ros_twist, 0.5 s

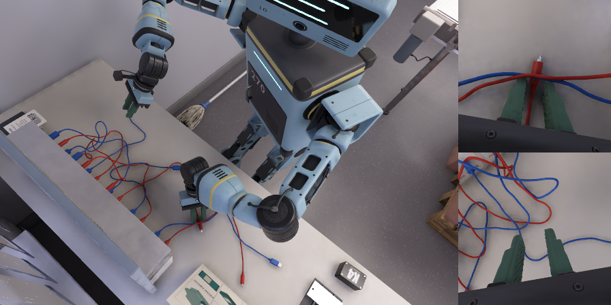R 540 -176 151, 51 1 -86, 1 -100 0, 27. L 449 251 16, 10 50 -86, 98 -19 0, 22. Base. Camera 622 494 1008, -34 -38 -86, -88 45 15

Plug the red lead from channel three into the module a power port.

right_twist: {linear: {x: 0.000, y: 0.000, z: 0.000}, angular: {x: 0.00, y: 0.00, z: 0.00}}
right_gripper: {position: 0.027}
left_twist: {linear: {x: 0.008, y: 0.034, z: -0.001}, angular: {x: 0.01, y: -0.01, z: 0.00}}
left_gripper: {position: 0.000}
cmd_vel: {linear: {x: 0.000, y: 0.000}, angular: {z: 0.000}}
